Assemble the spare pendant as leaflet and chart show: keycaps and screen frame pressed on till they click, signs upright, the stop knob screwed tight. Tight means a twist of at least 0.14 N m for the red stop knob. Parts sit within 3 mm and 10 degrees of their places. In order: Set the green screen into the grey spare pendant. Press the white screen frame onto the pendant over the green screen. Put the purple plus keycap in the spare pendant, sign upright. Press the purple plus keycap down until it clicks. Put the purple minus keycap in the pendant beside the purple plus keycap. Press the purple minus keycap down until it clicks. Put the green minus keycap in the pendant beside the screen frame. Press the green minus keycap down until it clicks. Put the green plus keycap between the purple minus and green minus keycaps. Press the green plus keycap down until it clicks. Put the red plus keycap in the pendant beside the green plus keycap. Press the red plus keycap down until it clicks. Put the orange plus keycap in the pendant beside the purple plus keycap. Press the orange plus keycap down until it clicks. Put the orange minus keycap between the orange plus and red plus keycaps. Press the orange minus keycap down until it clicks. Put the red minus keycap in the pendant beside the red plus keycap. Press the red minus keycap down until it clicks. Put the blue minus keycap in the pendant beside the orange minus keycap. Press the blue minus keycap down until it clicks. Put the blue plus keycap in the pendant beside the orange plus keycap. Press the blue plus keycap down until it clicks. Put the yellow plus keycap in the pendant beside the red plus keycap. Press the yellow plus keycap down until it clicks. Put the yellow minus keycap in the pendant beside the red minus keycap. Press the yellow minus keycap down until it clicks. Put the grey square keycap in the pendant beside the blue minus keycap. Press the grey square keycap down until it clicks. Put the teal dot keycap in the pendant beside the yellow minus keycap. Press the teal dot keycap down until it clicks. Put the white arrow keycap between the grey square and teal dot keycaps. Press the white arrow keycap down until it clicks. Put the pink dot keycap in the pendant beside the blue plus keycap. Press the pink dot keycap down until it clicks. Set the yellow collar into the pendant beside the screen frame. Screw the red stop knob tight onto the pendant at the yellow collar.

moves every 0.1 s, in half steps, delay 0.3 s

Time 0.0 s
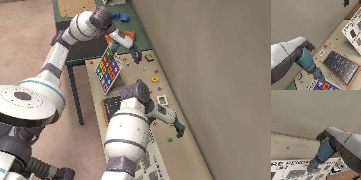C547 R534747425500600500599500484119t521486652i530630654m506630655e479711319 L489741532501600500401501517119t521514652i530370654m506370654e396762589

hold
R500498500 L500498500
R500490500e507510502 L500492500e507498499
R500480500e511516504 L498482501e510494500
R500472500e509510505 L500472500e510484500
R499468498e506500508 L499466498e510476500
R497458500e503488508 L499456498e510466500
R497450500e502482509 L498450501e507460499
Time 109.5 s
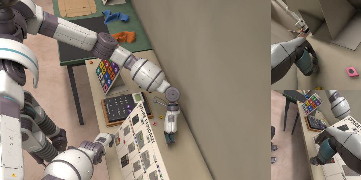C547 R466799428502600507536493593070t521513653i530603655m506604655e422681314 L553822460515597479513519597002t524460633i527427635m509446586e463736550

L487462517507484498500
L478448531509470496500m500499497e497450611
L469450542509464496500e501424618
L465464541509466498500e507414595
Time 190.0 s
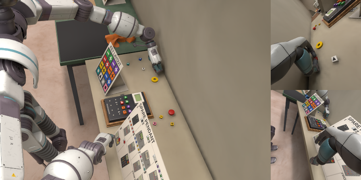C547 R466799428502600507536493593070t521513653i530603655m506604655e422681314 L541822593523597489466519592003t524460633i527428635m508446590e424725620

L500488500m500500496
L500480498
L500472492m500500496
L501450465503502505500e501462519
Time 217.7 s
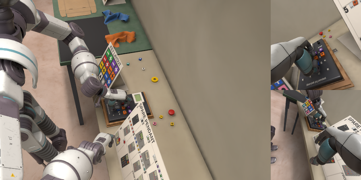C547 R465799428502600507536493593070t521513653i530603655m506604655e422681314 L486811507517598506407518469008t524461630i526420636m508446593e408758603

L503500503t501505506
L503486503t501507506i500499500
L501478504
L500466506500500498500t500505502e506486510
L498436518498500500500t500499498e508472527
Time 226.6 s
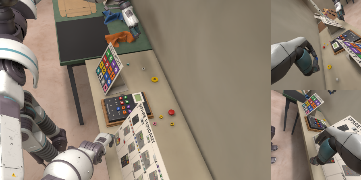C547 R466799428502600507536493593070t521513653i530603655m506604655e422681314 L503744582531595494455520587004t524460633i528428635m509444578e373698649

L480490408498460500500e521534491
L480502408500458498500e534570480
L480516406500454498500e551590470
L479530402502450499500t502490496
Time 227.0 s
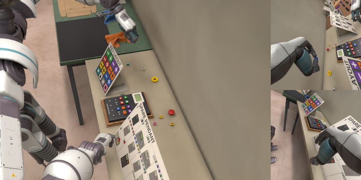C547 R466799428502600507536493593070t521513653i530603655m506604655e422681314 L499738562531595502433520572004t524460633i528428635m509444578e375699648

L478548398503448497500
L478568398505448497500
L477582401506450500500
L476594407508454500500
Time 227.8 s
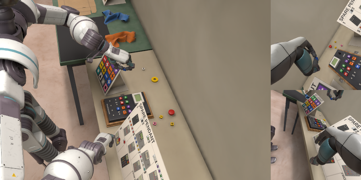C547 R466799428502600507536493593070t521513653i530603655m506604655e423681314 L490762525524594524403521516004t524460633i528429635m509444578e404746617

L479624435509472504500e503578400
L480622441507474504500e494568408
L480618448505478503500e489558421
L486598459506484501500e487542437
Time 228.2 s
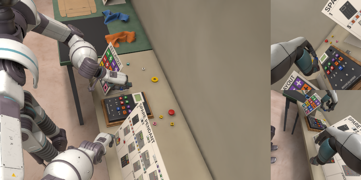C547 R466799428502600507536493593070t521513653i530603655m506604655e422681314 L486785511517593532402520494004t524460633i528428635m509444578e407764596

L490574473504488501500e488528456
L495546486
L495526495500498502500
hold
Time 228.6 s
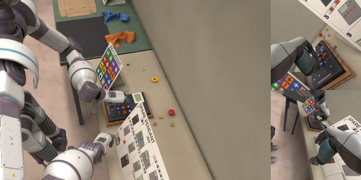C547 R466799428502600507536493593070t521513653i530603655m506604655e422681314 L483805503511592537404519481004t524460633i528428635m509444578e405773583

hold
hold
hold
hold
L501500490500496500500
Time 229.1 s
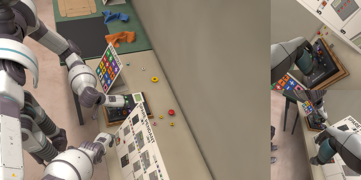C547 R466799428502600507536493593070t521513653i530603655m506604655e422681314 L482808502510592537404518480004t524460633i528428635m509444578e404774582

L501502478500492500500
L501502471500490500500
L501502471500490500500
L501502478500492500500
L502502484
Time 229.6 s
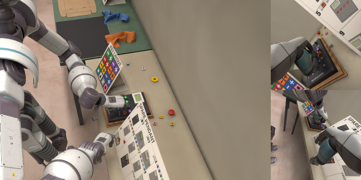C547 R466799428502600507536493593070t521513653i530603655m506604655e422681314 L483808500509592537404518477004t524460633i528428635m509444578e405776576

L502504492502498500500
L500508498
L501510502
L504508507
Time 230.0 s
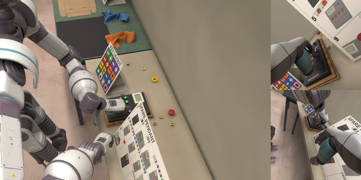C547 R466799428502600507536493593070t521513653i530603655m506604655e422681314 L483809496507592538406518473004t524460633i528428635m509444578e406778571

L506506508e504496509
L506508508e504496509
L503508503e501498504
L502506500
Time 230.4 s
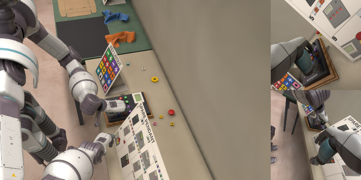C547 R466799428502600507536493593070t521513653i530603655m506604655e422681314 L483810496506592538406518472004t524460633i528428635m509444578e406778572

L500504500
L501504502
hold
Lt503490496i501509496
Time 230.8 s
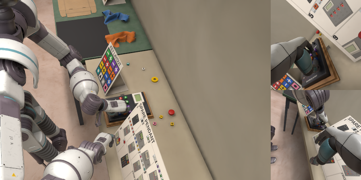C547 R466799428502600507536493593070t521513653i530603655m506604655e422681314 L484811497507592538406518472004t524460633i528428635m509444578e406777573

hold
hold
L500504500
Lt502492496i501506497
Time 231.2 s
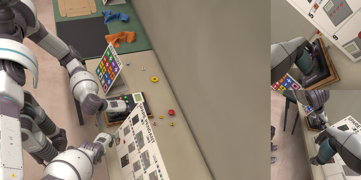C547 R466799428502600507536493593070t521513653i530603655m506604655e422681314 L484811497507592538406518473004t525461633i527429635m509444578e406777573

Lt500497499i500502499
L500506500t500501500i500499500
L500504500
L500500500t500501500i500499500
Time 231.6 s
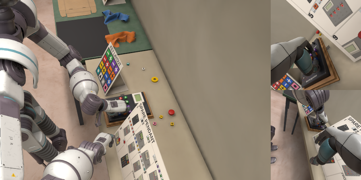C547 R466799428502600507536493593070t521513653i530603655m506604655e422681314 L484811497507592538406518473004t525461633i527429635m509444578e406777573

L500496500t500501500i500498501
L500490500t500503500i499496501
L501484502496500499500t500506500i499491500m500501504
L503480503493500496500t500503500i499491500m500502509
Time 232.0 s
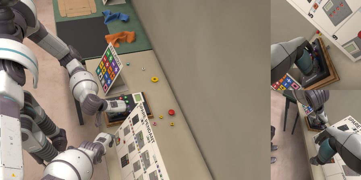C547 R466799428502600507536493593070t521513653i530603655m506604655e422681314 L484811497507592538406518472006t525462634i527428635m509444578e406777573

L507488506485500494500t499500500i500496500m500502509
L512496509475500492500t500497500m500501509
L515502514469500490500i500501500m500500506e465496541
L516500512470500488500e464494545
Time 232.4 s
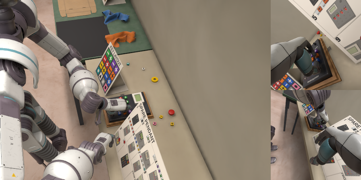C547 R466799428502600507536493593070t521513653i530603655m506604655e422681314 L484809497508593536406518472014t525467634i526420635m509445582e406777573

L512502511472500489500m500499502e465494539
L510504509476500490500e467494533
L507510506485500494500m500500501
L503514503
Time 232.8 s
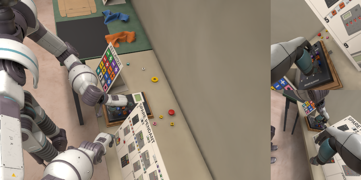C547 R466799428502600507536493593070t521513653i530603655m506604655e422681314 L488808498515598516407519468011t525464634i526420635m509446592e398776582

L500518500
L500518498
L500518500t500502501
hold
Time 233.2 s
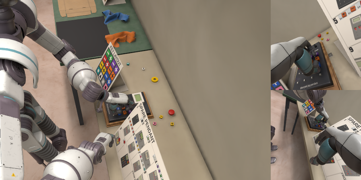C547 R466799428502600507536493593070t521513653i530603655m506604655e422681314 L489810499518598507408519466009t524463633i526420635m509446593e395776585

hold
Lt500504504
L503510503
L503498503t501505505
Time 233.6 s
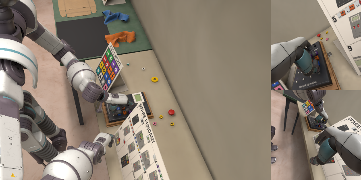C547 R465799428502600507536493593070t521513653i530603655m506604655e422681314 L489811499518598506408519466008t524461631i526420635m509446593e394776585

L501486502
L502486500t500505504
Lt500503501
Lt500499499
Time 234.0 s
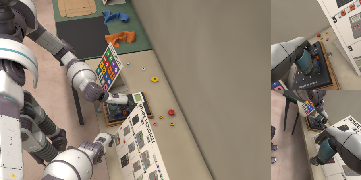C547 R465799428502600507536493593070t521513653i530603655m506604655e423681314 L489810499517598507408518466010t524463633i526420635m509446593e395776585

Lt500498498
Lt500497498e507494506
Le528480519
Le548466531
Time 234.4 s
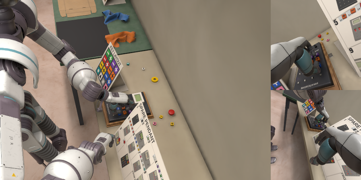C547 R466799428502600507536493593070t521513653i530603655m506604655e422681314 L489809499518598507408519466013t525466635i526420635m509446593e395776585

Le557458535
L500500500e560454534
Le561452530
Le560450525
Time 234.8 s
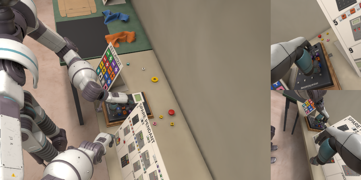C547 R466799428502600507536493593070t521513653i530603655m506604655e422681314 L489809499518598507408520466011t525464633i526420635m509446593e403770590

Le560450523
Le559448521
Le558448517
Le558444515
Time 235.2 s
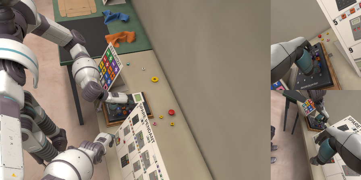C547 R466799428502600507536493593070t521513653i530603655m506604655e422681314 L489809499519598507408520466010t525464633i526420635m509446593e412763594

Le559444511
Le558444506
L500500500e557444504
Le558442500
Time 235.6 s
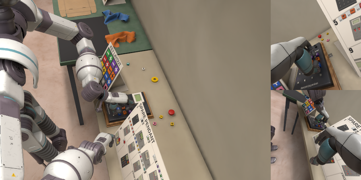C547 R466799428502600507536493593070t521513653i530603655m506604655e422681314 L489809499519598507408520466010t525464633i526420635m509446593e427749598

L500500500e557440496
Le555438493
Le554436489
Le555438487
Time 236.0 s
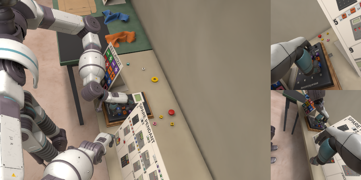C547 R466799428502600507536493593070t521513653i530603655m506604655e422681314 L489809499519598507408520466010t525464633i526420635m509446593e438738598

Le554438483
Le553436478
Le552434474
Le550434471
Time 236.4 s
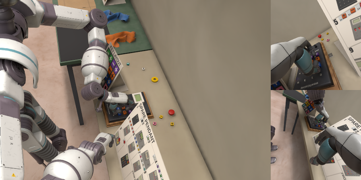C547 R466799428502600507536493593070t521513653i530603655m506604655e422681314 L489809499519598507408520466010t525464633i526420635m509446593e447728596

L500500500e550434467
Le544436466
hold
L500500500e511482488
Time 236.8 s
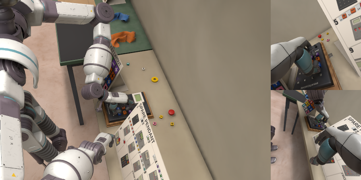C547 R466799428502600507536493593070t521513653i530603655m506604655e422681314 L489809499519598507408520466010t525464633i526420635m509446593e457715591

hold
hold
hold
L502490500t500501500i500499500
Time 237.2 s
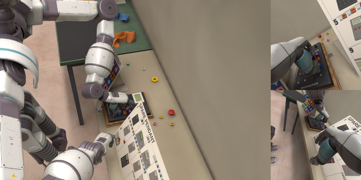C547 R466799428502600507536493593070t521513653i530603655m506604655e422681314 L489809499518598507408519466010t525464633i526420635m509446593e463706586

L507478504500504500500
L532468514499518498500
L558466523497532495500e473454567
L588474528495540497500e461456581
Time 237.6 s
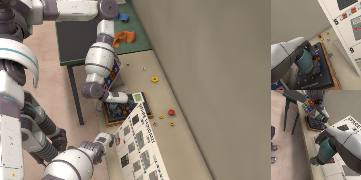C547 R466799428502600507536493593070t521513653i530603655m506604655e422681314 L489807499518598507408519466011t524464633i526419635m509446593e463705587

L602490528490542498500e450478582
L614500521485536500500
L618504513485528502500e480478532
L622504500484522504500e504476501
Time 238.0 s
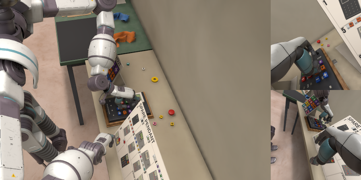C547 R466799428502600507536493593070t521513653i530603655m506604655e422681314 L503802503521598501403521487012t524465633i526419635m509446593e457697601

L620510489484516506500e517486480
L614524475484510506500e529506458
L612528466487504503500e535520443
L598540455492500500500e536540429
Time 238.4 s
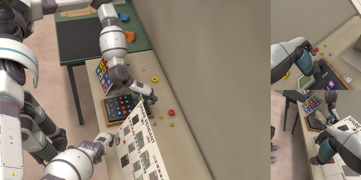C547 R466799428502600507536493593070t521513653i530603655m506604655e422681314 L527803504517598488402518504012t524465633i526419635m509446593e457693602

L581552448497496495500e532556423
L558554451500496494500e521560431
L536548462501496494500e511556447
L517534480e503540470
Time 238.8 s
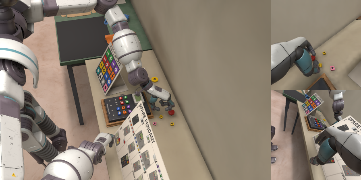C547 R466799428502600507536493593070t521513653i530603655m506604655e422681315 L548810497514597481401515505012t524465633i526419635m509446593e465699588

L506520491499498496500e500524485
L502508499e497512497
hold
hold
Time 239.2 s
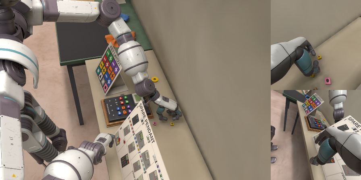C547 R466799428502600507536493593070t521513653i530603655m506604655e422681314 L555818490517597482402517503012t524465633i526419635m509446593e467706580

hold
hold
hold
hold
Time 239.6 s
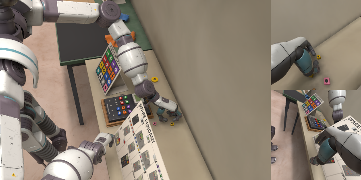C547 R466799428502600507536493593070t521513653i530603655m506604655e422681314 L555819490518597482402519503012t524465633i526419635m509446593e466707580

hold
hold
hold
L500502500
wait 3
L510498486
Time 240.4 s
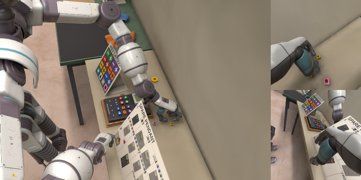C547 R466799428502600507536493593070t521513653i530603655m506604655e422681314 L555819490518597482402519503012t524465633i526419635m509446593e466707580

L518500476502500500500e506514477
L514504477e500522484
L504510491e493526496
L500510498
L501510502
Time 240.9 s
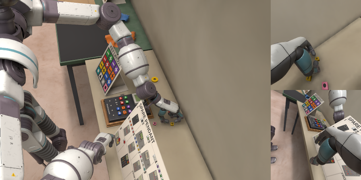C547 R466799428502600507536493593070t521513653i530603655m506604655e422681314 L557819487517597482402518503012t524465633i526419635m509446593e467709577

L500510500
L498510500
hold
hold
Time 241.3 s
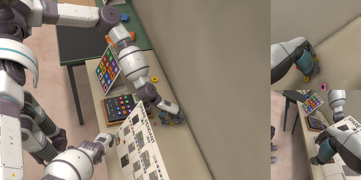C547 R466799428502600507536493593070t521513653i530603655m506604655e422681314 L557822487518597483402518503012t524465633i526419635m509446593e466713576

hold
L500502500
L500504500
hold
hold
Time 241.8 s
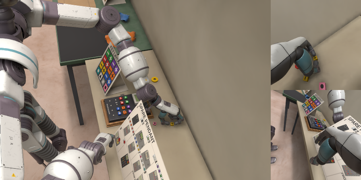C547 R466799428502600507536493593070t521513653i530603655m506604655e422681314 L557822487518597482402518503012t524465633i526419635m509446593e466713576

L502500500t500497500i500504500
L504498501t500495500i501505500
Li501505500
Li501505500
L500498500i500505500
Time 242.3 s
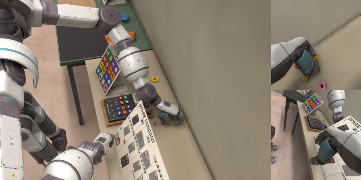C547 R466799428502600507536493593070t521513653i530603655m506604655e422681314 L558822487518597483402518503008t524462633i526422636m509446593e466713576

Lt500499500i500505500
Lt500501500i500502499
Lt501496498i501504497m500500497
Lt501492496i502507495m500501496
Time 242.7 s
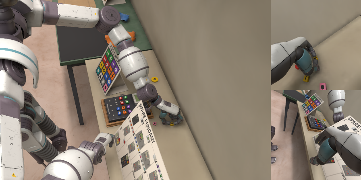C547 R466799428502600507536493593070t521513653i530603655m506604655e422681314 L558822487518597482402518503003t524460633i527427636m509446593e466713576

Li501507496
Lt501490496i501509497m500500496
Lm500500496
Li502509496m500500496
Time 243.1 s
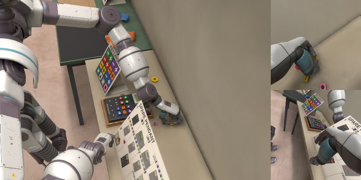C547 R466799428502600507536493593070t521513653i530603655m506604655e422681314 L558822487518597482402518503003t525460633i528428635m509446590e466713576

L500496500m500500496
L500490500
L500480500m500500496
L495474505500504500500
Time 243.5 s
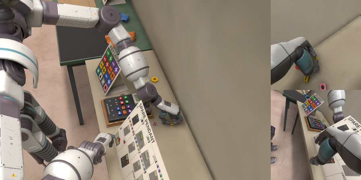C547 R466799428502600507536493593070t521513653i530603655m506604655e422681314 L558822487518597482402518503002t524460633i527428636m509446584e466713577

L476458523497510505500t501490495m500499497e498450543
L453446546495516511500e491422570
L436442564494516515500e479412585
L418452570496512516500m500499499e470420585
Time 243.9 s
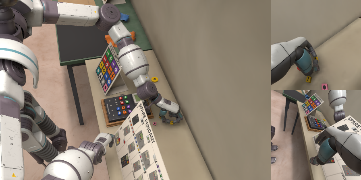C547 R466799428502600507536493593070t521513653i530603655m506604655e422681314 L556816488516597481402517506002t524460633i528428636m509446580e466708581

L409456566499498512500e463438581
L404458560504484509500e456456576
L397464550505474505500e454480567
L393470541508468502500e455498557
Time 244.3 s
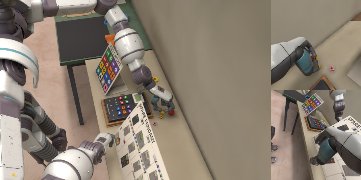C547 R466799428502600507536493593070t521513653i530603655m506604655e422681315 L540805501507597478401510512003t524460633i528428636m509445579e459693598

L383488530506468500500e458522545
L381496524505470495500e460534535
L378510519505476495500e462546528
L379518515504480493500e464554522
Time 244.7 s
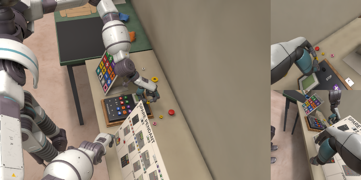C547 R466799428502600507536493593070t521513653i530603655m506604655e422681314 L518799510510598483401509491003t524460633i528428636m509444579e449693611

L382528511502482492500e463560515
L389534507502486492500e465564508
L408536504502490492500e471560501
L431536503501494494500e478552499
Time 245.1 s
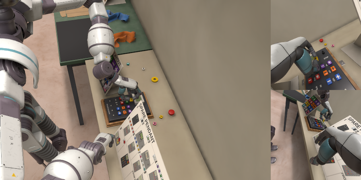C547 R466799428502600507536493593070t521513653i530603655m506604655e423681314 L494802514518598487404514476003t524460633i528428636m509444579e441703617

L461528500501496496500e488534497
L484518500
L496508499
hold
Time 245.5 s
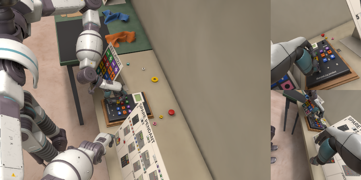C547 R465799428502600507536493593070t521513653i530603655m506604655e422681314 L480808515523597489406519472003t524460633i528428636m509444579e437712617

hold
hold
hold
hold
hold
